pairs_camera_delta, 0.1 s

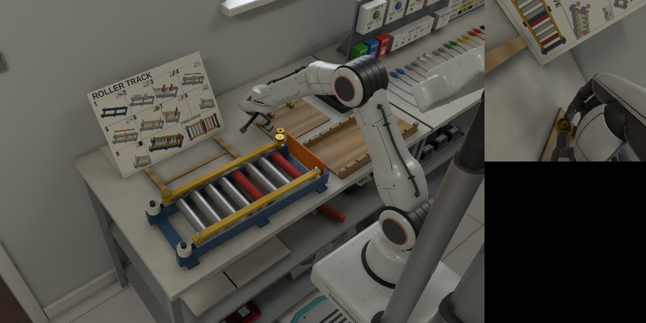R 73 -141 1685, 37 44 82, -59 -56 58, 11, tips 24 43 154, 25 87 156, 9 64 92, -14 60 81, -31 58 74. Base. Camera 1106, 0 -72 -70

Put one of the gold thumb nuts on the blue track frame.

position x=-10 y=+2 z=-8 rotation rx=-2.3 ry=+3.9 rz=+6.0 grip=-11 thumb thumb_x=+0 thumb_y=+3 thumb_z=-1 index index_x=+0 index_y=-4 index_z=-1 middle middle_x=+0 middle_y=+0 middle_z=+0 ring ring_x=+0 ring_y=+0 ring_z=+0 little little_x=+1 little_y=-1 little_z=+1 | base forward=+0 left=+0 turn_left=+0.0
